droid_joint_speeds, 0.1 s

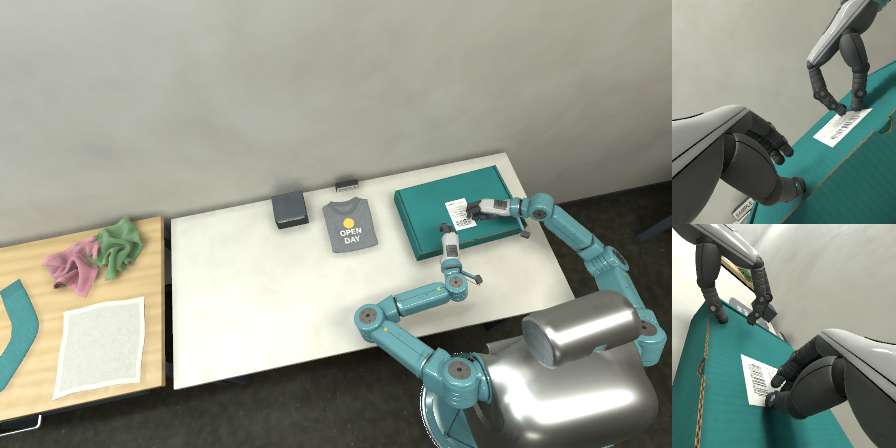R joints 70 28 -46 93 74 -54 -17, 620 -30 93, 20 36 -91, 44 79 42, 6, tips 16 35 125, 21 57 125, 4 56 125. L joints 71 40 -75 132 -9 -81 76, 566 91 99, 64 -10 -77, -76 12 -64, 28, tips 15 -25 124, 21 -68 125, 4 -68 125. Torso joints 176. Base. Camera 110 503 1344, 43 -4 -90, -20 -98 -5

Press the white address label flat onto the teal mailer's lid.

[-0.06, 0.00, -0.04, 0.21, -0.17, 0.01, 0.23, 0.88, 0.000, 0.000, 0.000, 0.000, 0.000, 0.000, 0.000, 0.000, 0.000, 0.00, 0.00, 0.00, 0.00, 0.00, 0.00, 0.00, 0.62, 0.000, 0.000, 0.000, 0.000, 0.000, 0.000, 0.000, 0.000, 0.000, 0.000, 0.000, 0.000, 0.00]
